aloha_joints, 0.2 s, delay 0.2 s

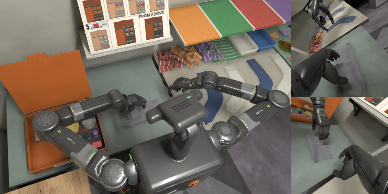R joints 87 83 -84 134 -94 46 -166, 368 -211 937, -1 17 -98, 76 64 11, 28, tips 15 17 124, 15 76 126, 6 43 74, -10 40 66, -22 40 59. L joints 94 40 -101 120 83 -42 1, 370 17 877, 1 -2 -100, -18 98 -2, 78, tips 16 0 124, 20 -93 126, 4 -94 125, -13 -94 121, -27 -86 110. Torso joints 250. Base. Camera -114 215 1901, 46 -23 -86, -34 -94 7
[1.648, 0.696, -1.765, 2.094, 1.454, -0.734, 0.025, 0.82, 0.016, 0.000, 0.124, 0.020, -0.093, 0.126, 0.004, -0.094, 0.125, -0.013, -0.094, 0.121, -0.027, -0.086, 0.110, 1.515, 1.441, -1.472, 2.337, -1.640, 0.795, -2.894, 0.29, 0.015, 0.017, 0.124, 0.015, 0.076, 0.126, 0.006, 0.043, 0.074, -0.010, 0.040, 0.066, -0.022, 0.040, 0.059, 0.250, 0.000, 0.000, 0.000]

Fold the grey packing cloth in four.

[1.587, 0.608, -1.783, 1.992, 1.519, -0.704, -0.168, 0.54, 0.015, -0.013, 0.124, 0.021, -0.079, 0.126, 0.004, -0.079, 0.125, -0.013, -0.081, 0.121, -0.028, -0.081, 0.109, 1.516, 1.442, -1.472, 2.336, -1.639, 0.795, -2.894, 0.29, 0.015, 0.017, 0.124, 0.015, 0.076, 0.125, 0.006, 0.044, 0.074, -0.010, 0.040, 0.066, -0.021, 0.040, 0.059, 0.250, 0.000, 0.000, 0.000]
